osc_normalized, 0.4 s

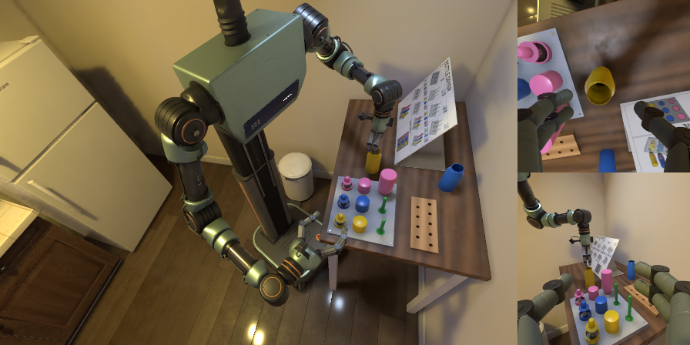R 397 -111 301, -1 100 0, 100 1 0, 73, tips 0 -46 145, 12 44 147, -12 44 146. L 294 348 174, 0 0 -100, -18 98 0, 73, tips 0 45 146, 12 -45 147, -12 -45 147. Base. Camera 596 -371 994, -56 30 -77, 68 69 -23

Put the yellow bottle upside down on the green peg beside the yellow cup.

[0.002, 0.000, -0.001, 0.000, 0.000, 0.000, -0.17, 0.000, 0.000, 0.000, 0.000, 0.000, 0.000, 0.000, 0.000, 0.000, -0.005, -0.023, -0.119, 0.006, -0.002, -0.007, -0.17, 0.000, 0.000, 0.000, 0.000, 0.000, 0.000, 0.000, 0.000, 0.000, 0.000, 0.000, 0.000]
